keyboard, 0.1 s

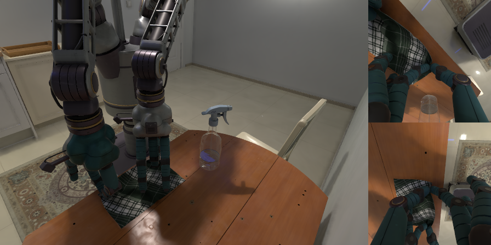R -238 521 438, -1 100 1, -76 -1 65, 0, tips 0 -15 233, 37 124 232, 0 12 236, -37 124 232. L -95 522 580, 0 100 0, -9 0 100, 0, tips 0 16 232, 37 -124 232, 0 -12 235, -37 -124 232. Camera 1354, 1 53 85, 100 -2 0

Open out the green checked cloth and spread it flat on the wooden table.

R> f3 s1 L> f3
